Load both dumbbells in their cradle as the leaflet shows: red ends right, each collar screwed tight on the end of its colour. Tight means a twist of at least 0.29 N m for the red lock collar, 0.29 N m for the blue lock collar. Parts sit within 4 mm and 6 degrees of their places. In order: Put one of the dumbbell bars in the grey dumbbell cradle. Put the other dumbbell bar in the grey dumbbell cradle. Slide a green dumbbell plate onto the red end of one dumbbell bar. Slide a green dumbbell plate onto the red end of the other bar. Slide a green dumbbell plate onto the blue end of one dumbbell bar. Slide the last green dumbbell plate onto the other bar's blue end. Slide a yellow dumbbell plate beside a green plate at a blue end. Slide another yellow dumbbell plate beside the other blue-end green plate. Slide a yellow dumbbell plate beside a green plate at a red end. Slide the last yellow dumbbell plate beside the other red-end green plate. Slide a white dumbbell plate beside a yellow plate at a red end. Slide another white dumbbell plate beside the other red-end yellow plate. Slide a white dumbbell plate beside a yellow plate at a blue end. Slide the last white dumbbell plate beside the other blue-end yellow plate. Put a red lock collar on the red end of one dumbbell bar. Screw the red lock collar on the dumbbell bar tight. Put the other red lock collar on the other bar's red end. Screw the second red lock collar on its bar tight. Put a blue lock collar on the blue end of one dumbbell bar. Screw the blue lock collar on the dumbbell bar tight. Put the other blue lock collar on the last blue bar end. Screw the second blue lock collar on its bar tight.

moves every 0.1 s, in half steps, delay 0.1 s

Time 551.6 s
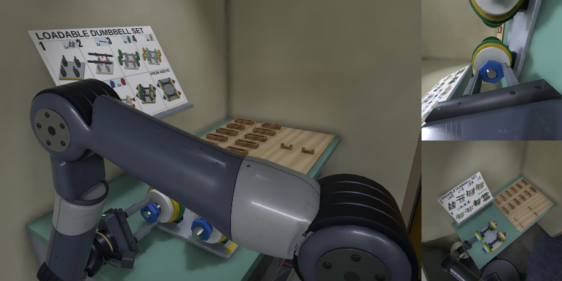C522 R463608404556500583528594481047e458530345

R502502500500500500490
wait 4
R502502500525500536500
R502502500550500574500
R502502500558500587500
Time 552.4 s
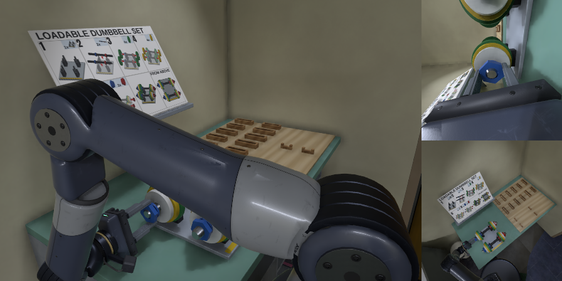C522 R463608404556500583518598487046e458530345

R502500500558500585500
R502500500558500585500
R502500500558500587500
R502500500558502587500
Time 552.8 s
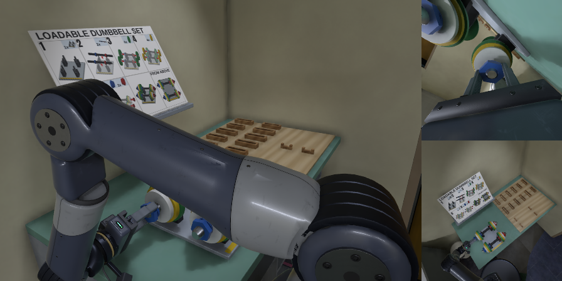C522 R463608404555500583449579534046e458530345

R502500500558502587500
R504500501558500587500
R504500501558500587500
R504500501558502587500
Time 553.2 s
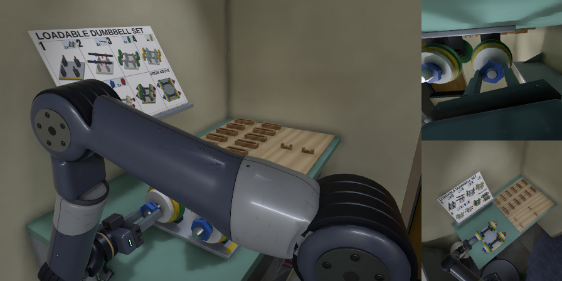C522 R463608405555500583417513555046e458530345

R504500499558502587500
R504500499558502587500
R504500499558502587500
R504500499558502587500
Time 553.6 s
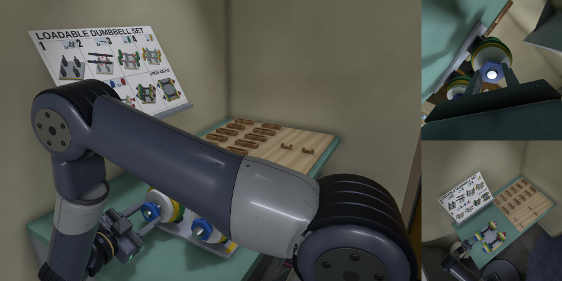C522 R463608405555500583434439544046e458530345

R504500499553502581500
R504500499533502551500
R504500499511502520500
hold
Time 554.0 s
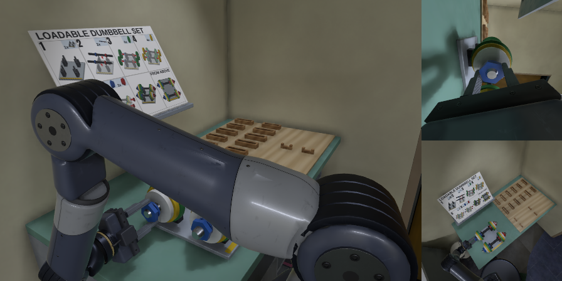C522 R463608405555500583470407520046e458530346

hold
R502502500500500500500
hold
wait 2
R502502500500500500515
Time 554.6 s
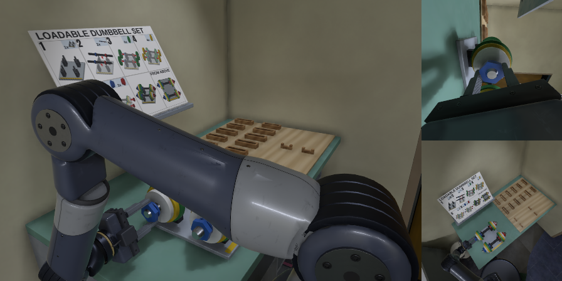C522 R463608405555500583472406518046e458530346

hold
hold
R502500500
R502500500498500498500
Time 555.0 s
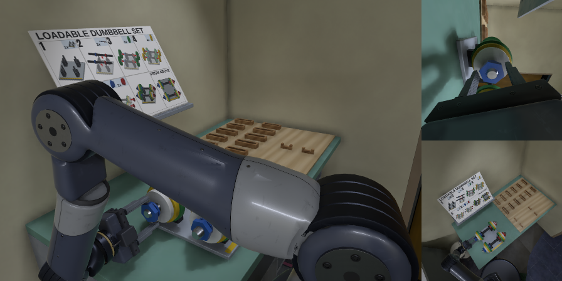C522 R463608405555500583472406518061e458530346

R504500499478502470500
R504502499457502437500
R504502499445500419500
R502502498442498413500
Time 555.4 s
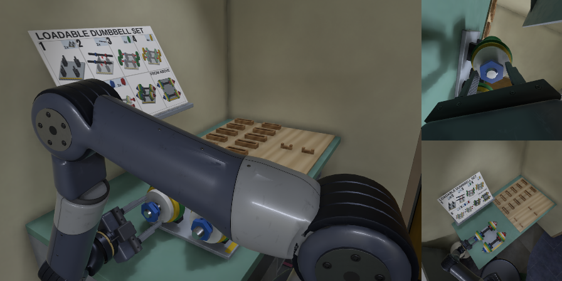C522 R463608405556500583446425537061e459530346

R502500498442498413500
R502500500442500415500
R502500500442500415500
R502502500442500413500
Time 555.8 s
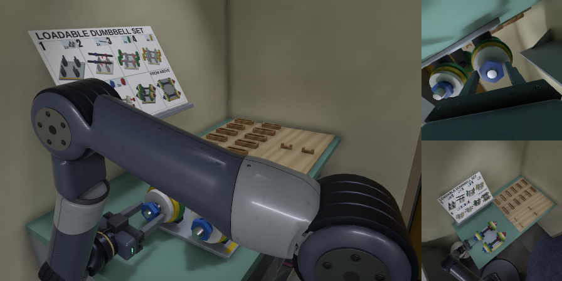C522 R463608405556501583417493556061e459529345

R502502500442500413500
R502502500442500413500
R502500500442500413500
R502502500442500415500
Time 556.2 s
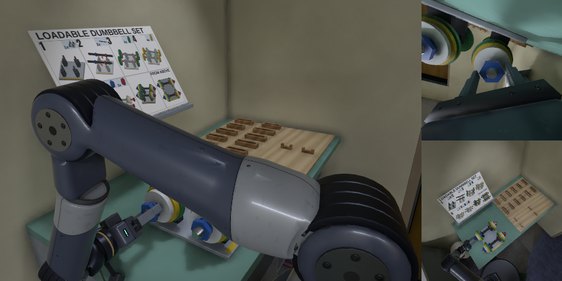C522 R463608405556500583438566542061e458530346

R502502500442500415500
R502502500440498414500
R502500500440498414500
R502500500444500415500
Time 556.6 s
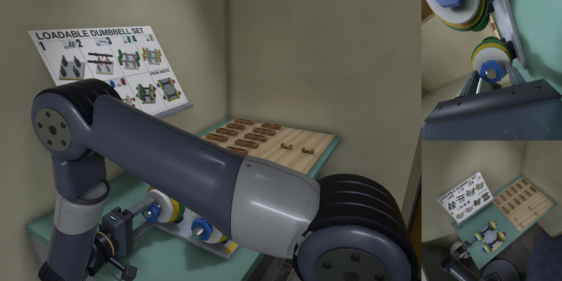C522 R463608405556501583494600503061e459530346

R502502500462500442500
R502502500485500478500
hold
R502502498500500500460
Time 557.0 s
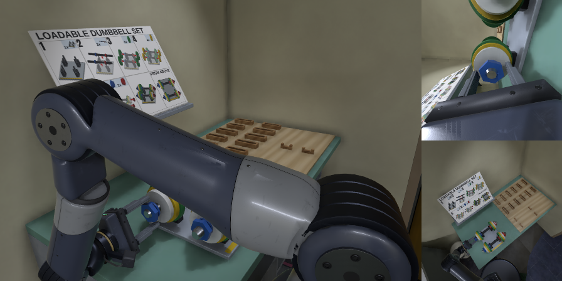C522 R463608405556500583528594481061e459530346

R502502500500500502460
R502500500500500502460
R502500500500500500460
R502502500500500500490
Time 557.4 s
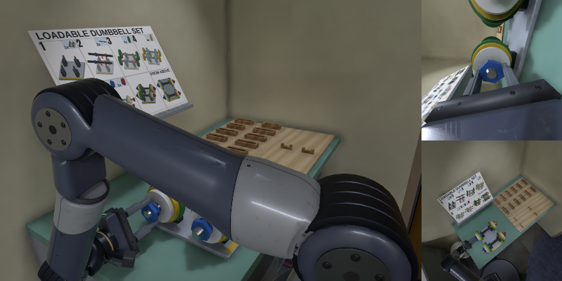C522 R463608405556501583528594480047e459529345

R502502500500500500490
R502502500500500500490
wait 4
R504502501525500536500
R504502501550500572500
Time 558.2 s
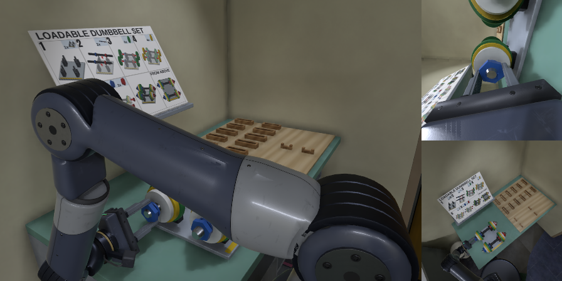C522 R463608405556501583525595483046e459530345

R504502501558500585500
R504502501560500588500
R504502501558502587500
R504500501558502587500
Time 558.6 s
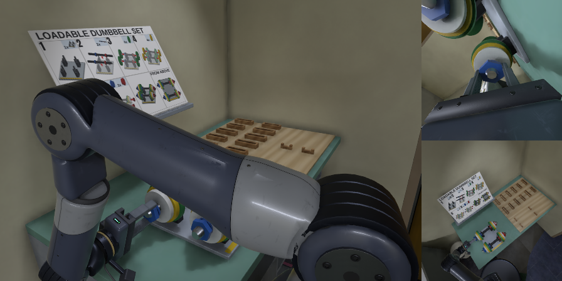C522 R463608405555501583463589524046e459530346

R504502501558502587500
R504502501558502587500
R504500501558502587500
R504500501558502587500
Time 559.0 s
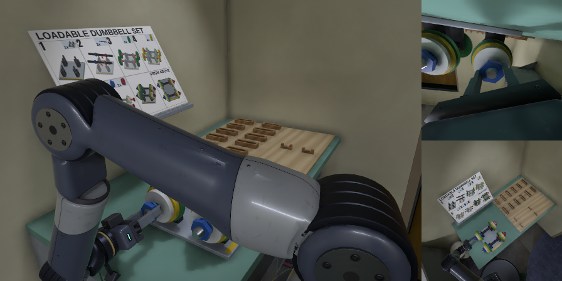C522 R463608405555500583421532552046e459530346

R504500501558502587500
R504500501558502587500
R504500501559502590500
R504500501558502587500
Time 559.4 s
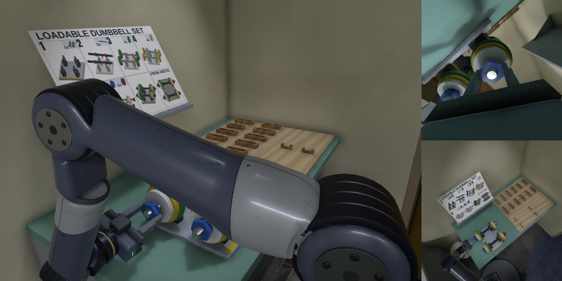C522 R463608405555500583425456550046e459530346

R504500501558502587500
R504500499554502583500
R504500499533502551500
hold
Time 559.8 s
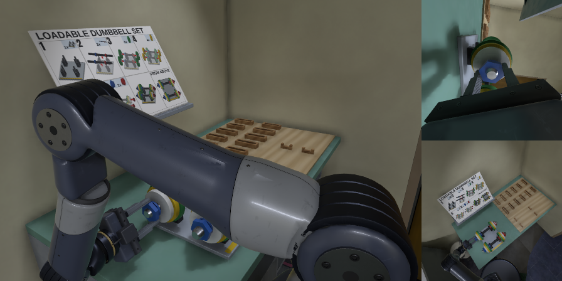C522 R463608405555500583469407521046e459530346

R504502499501502504500
hold
hold
R502502500500500500500
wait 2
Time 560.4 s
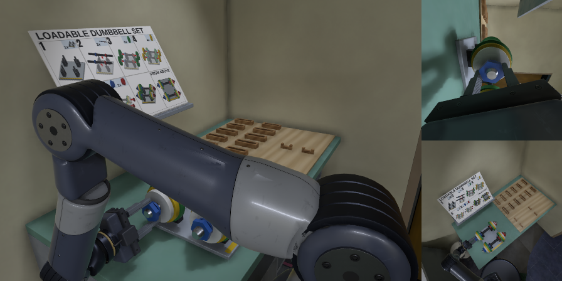C522 R463608405555500583472406518046e459530346

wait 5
R502502500500500500515
hold
hold
hold
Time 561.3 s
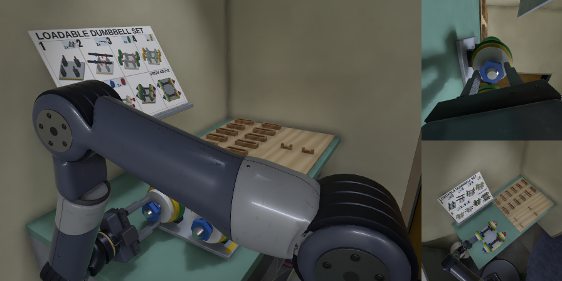C522 R463608405555500583472406518060e459530346

hold
R502500500483500477500
R504500499460502441500
R504500499445502421500
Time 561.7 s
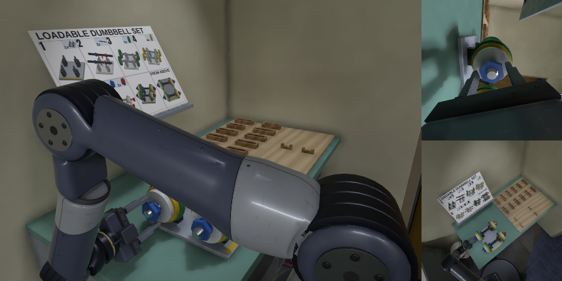C522 R463608405555500583461412526061e459530346

R502502500442500415500
R502502500442498415500
R504502501442500413500
R504500501442500413500
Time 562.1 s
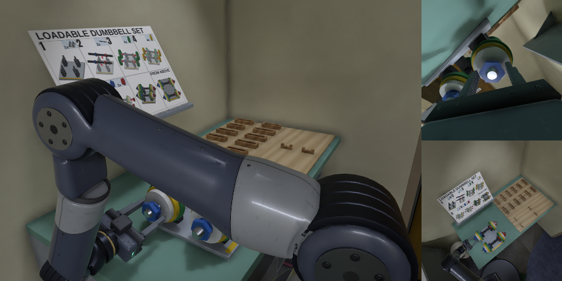C522 R463608405556501583424461551061e459530346

R502502500442500413500
R502500500442498415500
R502502500440500412500
R502502500442500415500
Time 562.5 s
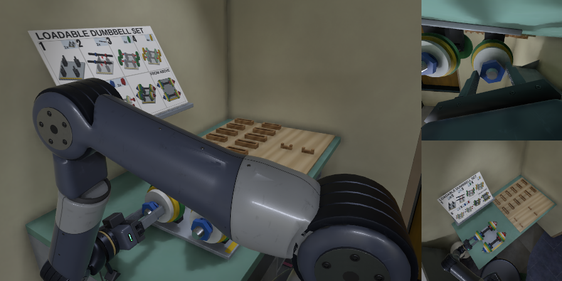C522 R463608405555501583426547549061e459530346

R502502500442500415500
R502500500442498415500
R502500498442498413500
R502502498442500413500
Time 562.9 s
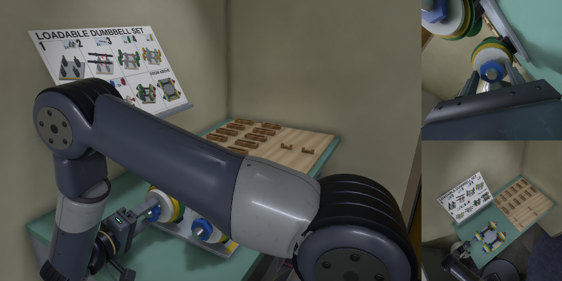C522 R463608405556501583467592521061e459529346

R502502500442500415500
R502502500455500435500
R502500500480500471500
hold
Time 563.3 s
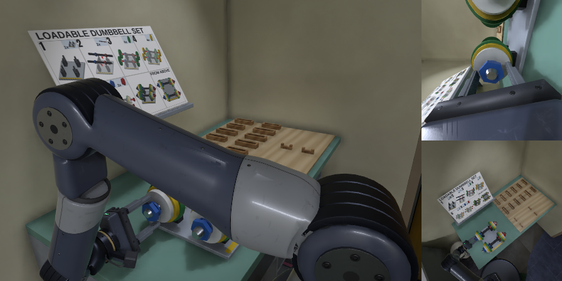C522 R464608405556500583528594481061e459530346

R502502500500500500460
R502502500500500500460
R502502500500500500460
R502500500500500502460
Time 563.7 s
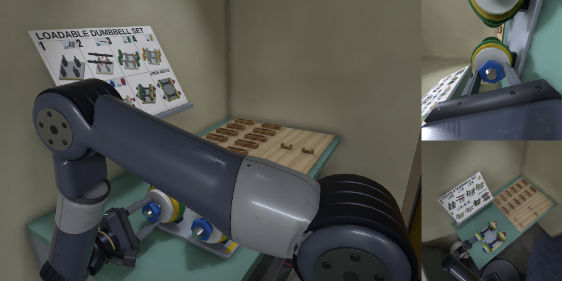C522 R463608405556500583529594480048e459530346

R502502500500500502460
R502502498500500500490
R502502500500500500490
R502502500500500500490
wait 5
R502502500525500536500
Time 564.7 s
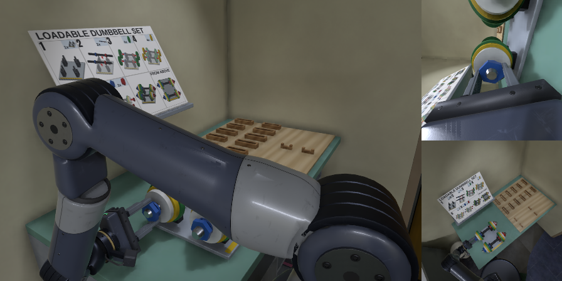C522 R463608405556501583528594480046e459529346

R504502501550500574500
R504502501558500585500
R504500501558500585500
R504500501558500587500
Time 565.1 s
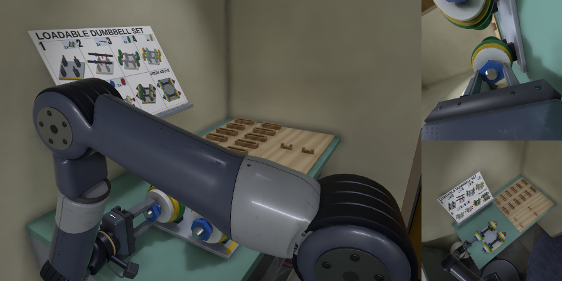C522 R463608405555501583486599509046e459529346

R504500501560502588500
R504500501558502587500
R504500501558502587500
R504500501558502587500
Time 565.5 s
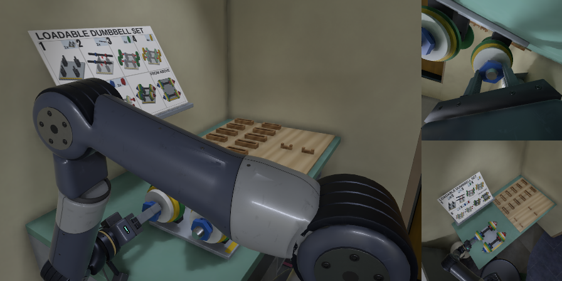C522 R464608405555501583432558545046e459529346

R504500501558502587500
R504500501560502588500
R504500499560502588500
R504500499558502587500
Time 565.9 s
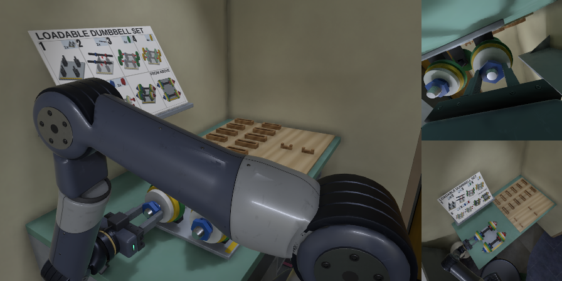C522 R463608406555501583418483555046e459529346

R504500499558502587500
R504500499558502587500
R504500499553502581500
R504500499533502551500
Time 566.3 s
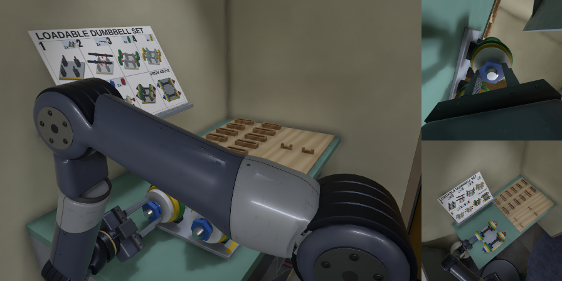C522 R463608406555500584452419532046e459529346

R504500499511502518500
hold
hold
R502502500500500500500
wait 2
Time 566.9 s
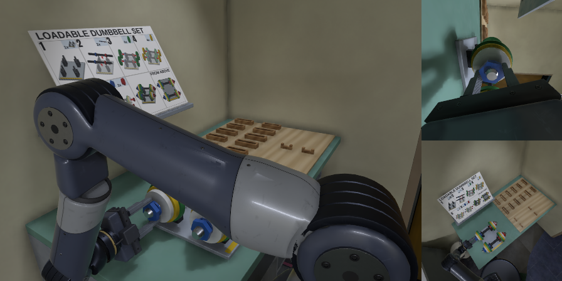C522 R463608406555500584472406519046e459530346

hold
R502502500500500500515
hold
hold
hold
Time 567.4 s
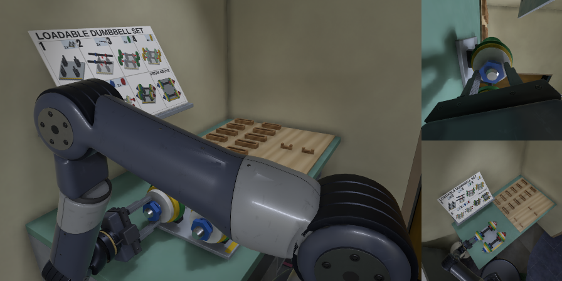C522 R463608406555500584472406518059e459530346

R502500498490502486500
R504500499469502453500
R504500499450500426500
R504502501444500415500
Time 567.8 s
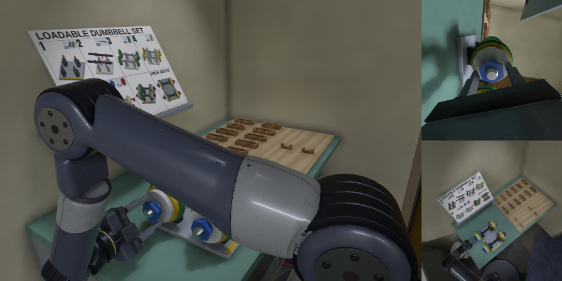C522 R464608406556500583464410524061e459530346

R502502500442500415500
R502502500442500415500
R502500500442500413500
R502500500440500412500
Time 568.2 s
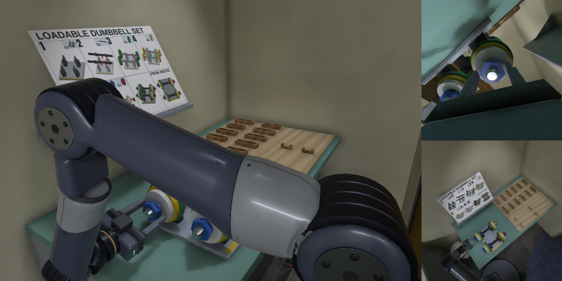C522 R464608406556501583420474554061e459530346

R502502500440500412500
R502502500442498415500
R502502500442498415500
R502500500442500413500
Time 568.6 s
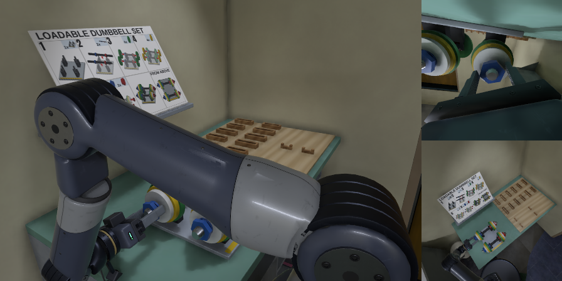C522 R464608406556501583428550548061e459530347

R502500498442500413500
R502502498442500415500
R502502500442498415500
R502502500442498413500
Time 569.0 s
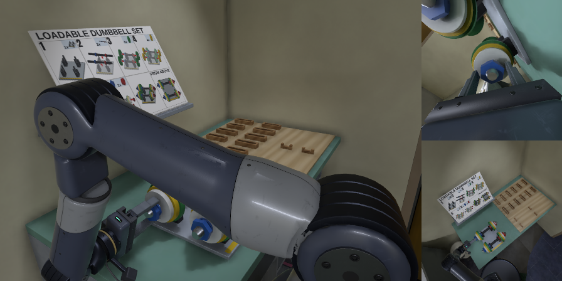C522 R464608406556500583471594519061e459530346

R502500500450500428500
R502500500473500462500
R502500500492500489500
hold
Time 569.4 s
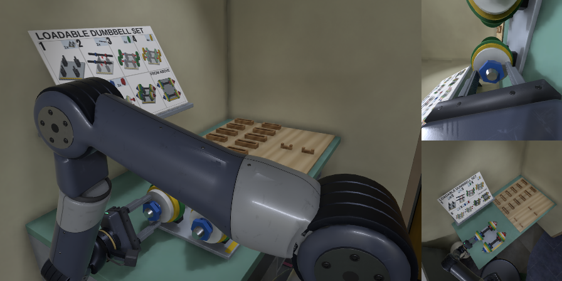C522 R464608406556501583527594481061e459529346

R502502500500500500460
R502502500502500500460
R502502500502500500460
R502502500500500502460
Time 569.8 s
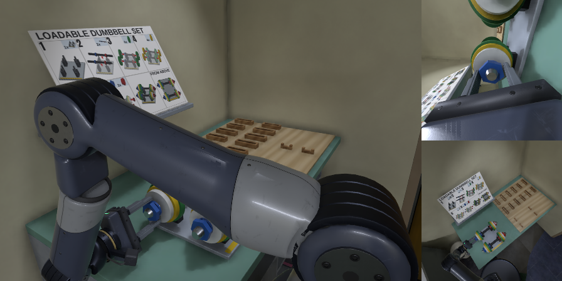C522 R464608406556501583528594480053e459530346

R502502500500500502490
R502502500500500500490
R502502500500500500490
hold
hold
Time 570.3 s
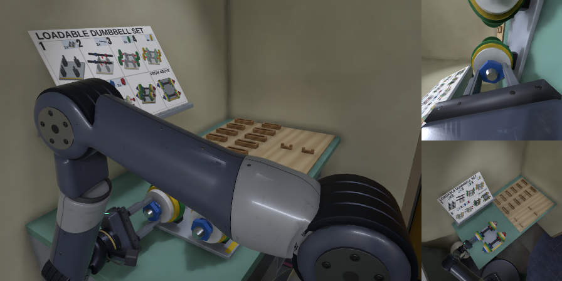C522 R464608406556500583528594481046e459530346

hold
R502502500500500500500
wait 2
R502502500523500536500
R502502500548500572500
R502502500558500587500
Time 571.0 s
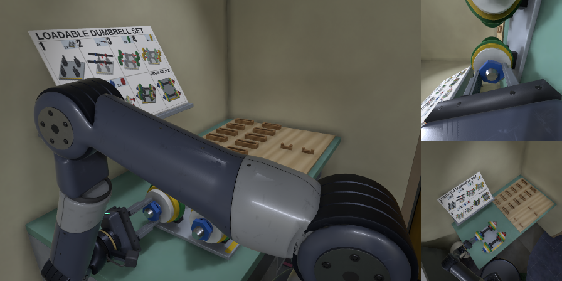C522 R464608406556500583519597487046e459530346

R502502500557500589500
R502500500558500587500
R502500500558500587500
R502500500558500587500
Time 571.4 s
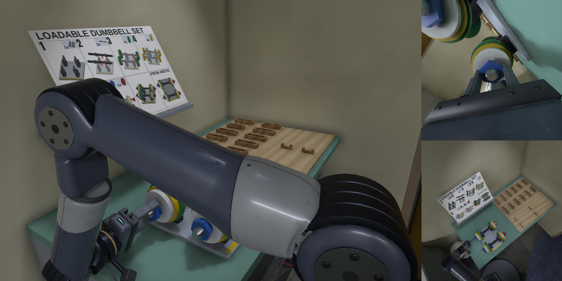C522 R464608406555500583463590524046e459530347

R502500500559500590500
R502500500557500589500
R504500501558502587500
R504500501558502587500
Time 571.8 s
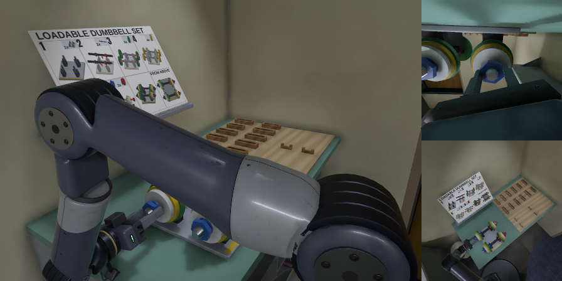C522 R464608406555500583419523554046e459530347

R504500501558500587500
R504500499558502587500
R504500499558502587500
R504500499558502587500
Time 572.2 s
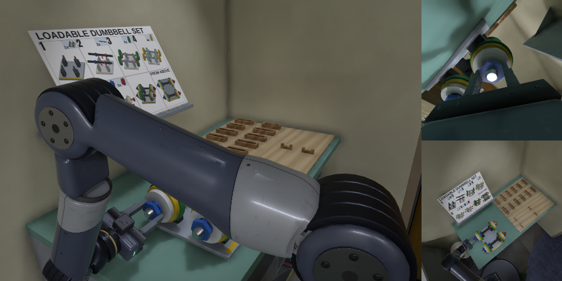C522 R464608406555500583429447547046e459530347

R504500499554502583500
R504500499535502552500
R504500499511502518500
hold
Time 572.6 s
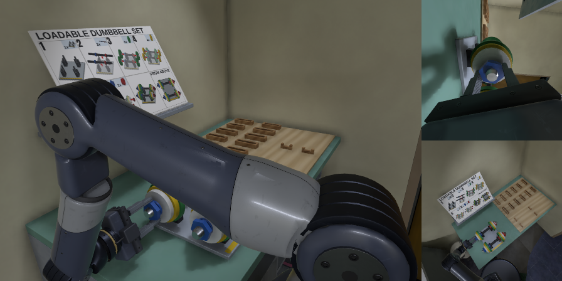C522 R464608407555500583471406519046e459530347

hold
R504500499500502500515
hold
R504502499
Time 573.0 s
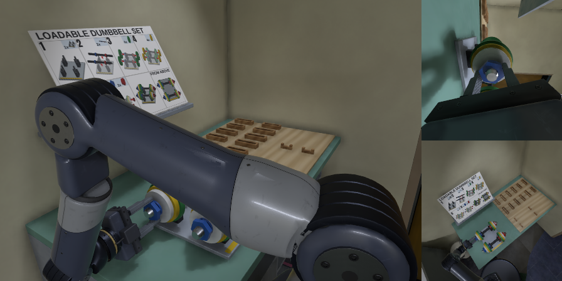C522 R464608406555500583472406518050e459530347

R502502500498500500500
R502502500485500482500
R502502500464500446500
R502502500449500422500
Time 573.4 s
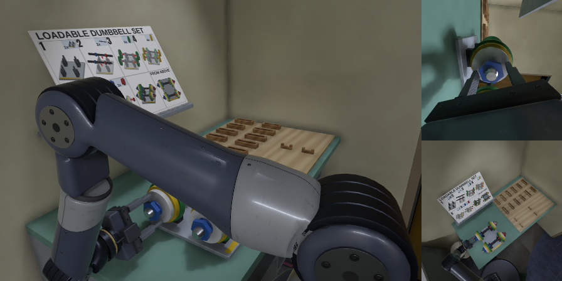C522 R464608406556501583467408523061e459529347

R502502500442500413500
R502502498442500415500
R502502498442500415500
R502500500442498415500
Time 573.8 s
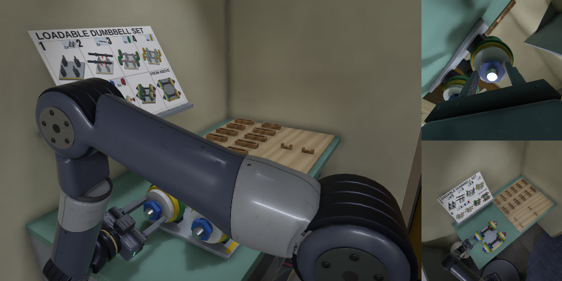C522 R464608406556500583424460551061e459530347

R502500500442498413500
R502502500442500415500
R502502500442500415500
R502500500442500413500
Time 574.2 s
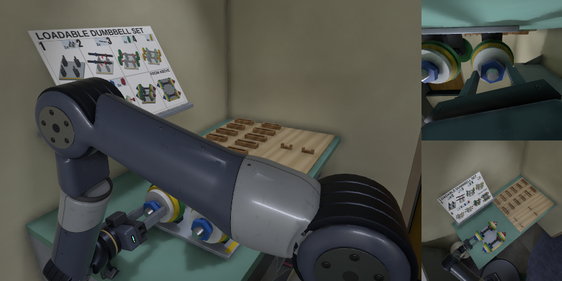C522 R464608406556501583422536552061e459529347

R502500500442498413500
R502502500442498415500
R502502500442500413500
R502502500442500413500
